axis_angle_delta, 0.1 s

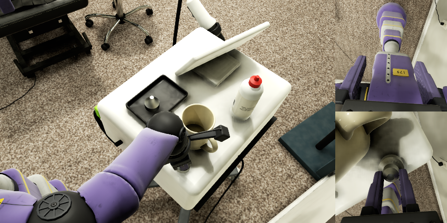R 447 -256 1059, 23 -6 -97, -26 -97 0, 22. L 275 37 1378, 0 0 -100, 0 -100 0, 68. Camera 276 -423 1646, 31 42 -85, 83 -55 3

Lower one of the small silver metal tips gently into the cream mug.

right position: 0.0 0.0 0.6; rotation: -0.97 -0.18 0.14 0.1; gripper: 0.0
left position: 0.0 0.0 0.0; rotation: -0.67 -0.73 -0.11 0.1
